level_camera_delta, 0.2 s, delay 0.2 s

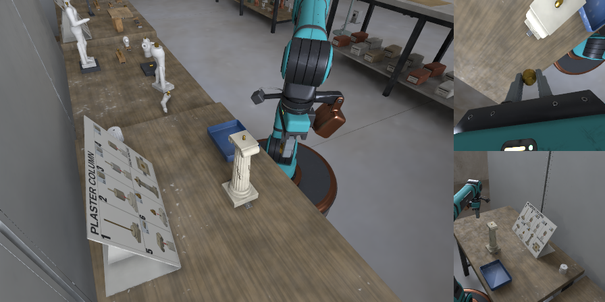R 155 439 487, -1 100 0, 2 0 100, 27. Camera 717, 1 68 73, 100 -2 0

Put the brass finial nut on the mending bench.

R545526467500535499490
